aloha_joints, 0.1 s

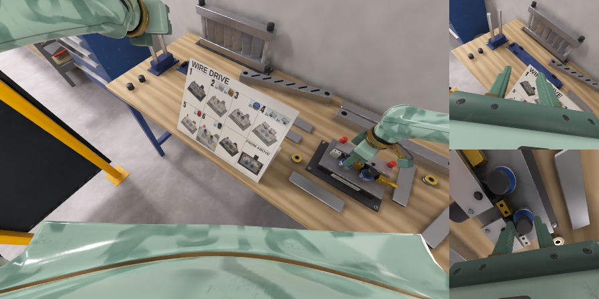R joints 79 67 -112 95 98 -66 8, 397 -421 103, 1 0 -100, -66 75 0, 35. L joints 94 46 -85 118 68 -94 -76, 564 180 430, 82 0 -57, 0 -100 0, 46. Torso joints 439. Base. Camera 102 2 660, 50 2 -87, 3 -100 0
[1.637, 0.796, -1.488, 2.057, 1.185, -1.636, -1.325, 0.41, 1.385, 1.178, -1.950, 1.654, 1.714, -1.144, 0.138, 0.32, 0.439, 0.000, 0.000, 0.000]

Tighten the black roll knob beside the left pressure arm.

[1.637, 0.796, -1.489, 2.057, 1.185, -1.636, -1.325, 0.42, 1.356, 1.181, -1.913, 1.646, 1.718, -1.157, -0.324, 0.32, 0.440, 0.000, 0.000, 0.000]
